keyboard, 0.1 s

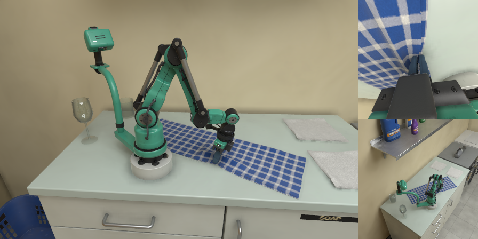R 126 465 627, -18 98 10, -54 -2 -84, 3. Camera 484, -1 44 90, 100 2 0

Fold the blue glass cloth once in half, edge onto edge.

> d1 r4 w1 x2
